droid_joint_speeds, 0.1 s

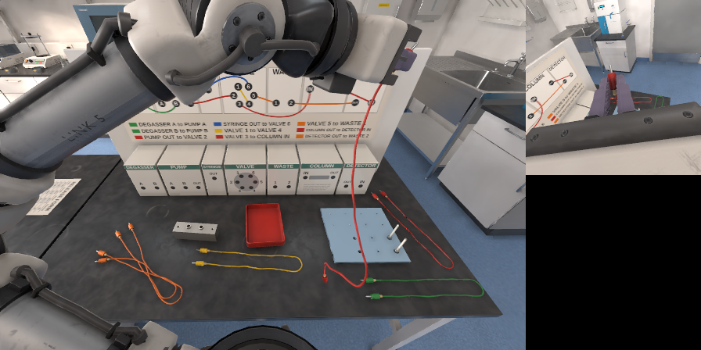R joints -75 107 36 129 -122 -40 -18, 552 -169 594, 46 -86 -23, -88 -47 0, 11. Torso joints 679. Base. Head 0 41. Camera 254 0 659, 75 0 -66, 0 -100 0

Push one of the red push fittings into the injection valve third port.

[-0.28, -0.03, 0.31, 0.09, 0.17, -0.15, 0.06, 1.00, -0.014, 0.000, 0.000, 0.00, 0.00, 0.00]
